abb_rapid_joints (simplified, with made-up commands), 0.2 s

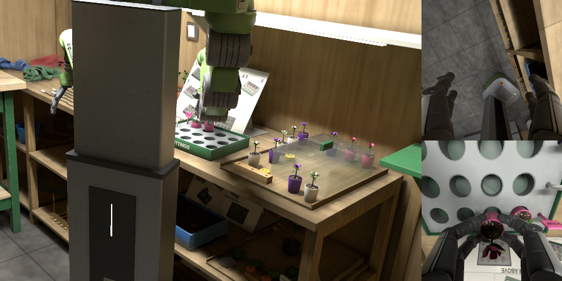R joints -24 30 16 72 113 150 70, 583 1 921, 11 -4 -99, 35 94 0, 18, tips 19 -16 146, 18 18 146, -18 19 146, -18 -18 146. L joints 46 -33 93 56 113 157 -164, 332 461 948, 0 0 -100, 64 -77 0, 126, tips 18 74 147, 18 -74 147, -18 -74 147, -18 74 147. Torso joints 707. Base. Camera -1144 -560 1473, 90 29 -33, 33 -94 8
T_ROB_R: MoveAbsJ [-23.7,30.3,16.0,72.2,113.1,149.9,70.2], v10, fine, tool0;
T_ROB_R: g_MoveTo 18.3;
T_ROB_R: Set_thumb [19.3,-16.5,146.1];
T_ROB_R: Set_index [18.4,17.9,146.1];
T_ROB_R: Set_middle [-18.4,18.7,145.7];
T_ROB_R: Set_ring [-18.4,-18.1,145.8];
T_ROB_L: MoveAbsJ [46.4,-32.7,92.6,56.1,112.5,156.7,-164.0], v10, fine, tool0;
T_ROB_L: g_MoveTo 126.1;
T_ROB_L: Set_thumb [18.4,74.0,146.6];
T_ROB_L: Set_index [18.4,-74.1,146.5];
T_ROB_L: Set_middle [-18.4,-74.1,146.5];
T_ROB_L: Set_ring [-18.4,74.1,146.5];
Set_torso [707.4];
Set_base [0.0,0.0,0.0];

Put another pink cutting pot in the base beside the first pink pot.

T_ROB_R: MoveAbsJ [-23.7,30.3,15.9,72.3,113.2,149.8,70.2], v10, fine, tool0;
T_ROB_R: g_MoveTo 3.9;
T_ROB_R: Set_thumb [18.8,-7.1,142.6];
T_ROB_R: Set_index [20.4,2.9,141.0];
T_ROB_R: Set_middle [-16.4,4.7,140.7];
T_ROB_R: Set_ring [-16.4,-3.1,140.3];
Set_base [0.1,-0.2,0.0];
